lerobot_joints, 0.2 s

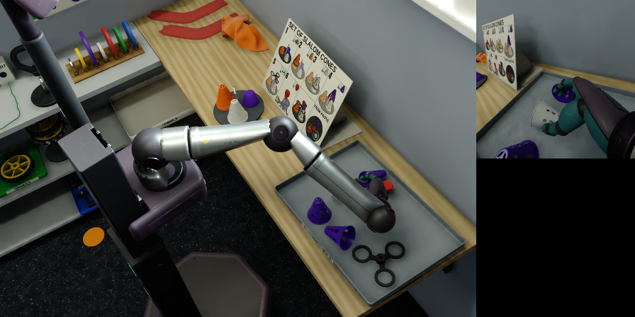R joints 34 92 -52 47 -73 -101 107, 522 -315 85, -10 74 -67, 99 13 0, 72, tips 15 3 124, 24 90 125, 7 90 125, -10 41 66, -21 39 59. Torso joints 782. Base. Camera -191 -992 1434, 29 58 -76, 79 -60 -16
{"j1.pos": 34.0, "j2.pos": 92.4, "j3.pos": -51.6, "j4.pos": 47.2, "j5.pos": -73.0, "j6.pos": -100.9, "j7.pos": 106.8, "grip.pos": 75, "thumb_x.pos": 15.1, "thumb_y.pos": 3.1, "thumb_z.pos": 124.4, "index_x.pos": 24.2, "index_y.pos": 89.9, "index_z.pos": 125.2, "middle_x.pos": 6.6, "middle_y.pos": 90.2, "middle_z.pos": 125.3, "ring_x.pos": -9.6, "ring_y.pos": 40.6, "ring_z.pos": 66.0, "little_x.pos": -21.0, "little_y.pos": 39.4, "little_z.pos": 59.3, "t1.pos": 782.0, "forward.pos": 0.0, "left.pos": 0.0, "turn_left.pos": 0.0}

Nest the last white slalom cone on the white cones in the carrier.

{"j1.pos": 33.9, "j2.pos": 93.0, "j3.pos": -51.4, "j4.pos": 47.1, "j5.pos": -72.8, "j6.pos": -100.4, "j7.pos": 106.5, "grip.pos": 75, "thumb_x.pos": 15.2, "thumb_y.pos": 2.9, "thumb_z.pos": 124.3, "index_x.pos": 24.2, "index_y.pos": 90.1, "index_z.pos": 125.2, "middle_x.pos": 6.6, "middle_y.pos": 90.3, "middle_z.pos": 125.4, "ring_x.pos": -10.4, "ring_y.pos": 40.6, "ring_z.pos": 65.3, "little_x.pos": -21.6, "little_y.pos": 39.2, "little_z.pos": 59.4, "t1.pos": 782.0, "forward.pos": 0.0, "left.pos": 0.0, "turn_left.pos": 0.0}
